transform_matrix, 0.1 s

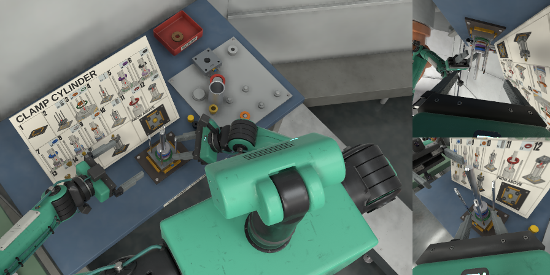R 457 -20 81, 44 69 -57, 84 -54 -1, 46. L 464 134 138, 26 -94 -21, 96 26 0, 110. Base. Camera -90 230 1436, 36 -22 -91, -46 -89 4
right matrix: 0.316 0.839 0.442 0.457 0.479 -0.543 0.690 -0.020 0.819 -0.006 -0.573 0.081; gripper: 0.046
left matrix: -0.056 0.965 0.256 0.464 0.198 0.262 -0.944 0.134 -0.979 -0.002 -0.206 0.138; gripper: 0.110
base: 0.000 0.000 0.000

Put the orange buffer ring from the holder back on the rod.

right matrix: 0.315 0.840 0.442 0.447 0.478 -0.543 0.690 -0.047 0.820 -0.006 -0.573 0.087; gripper: 0.044
left matrix: -0.056 0.965 0.257 0.464 0.199 0.263 -0.944 0.134 -0.978 -0.002 -0.206 0.138
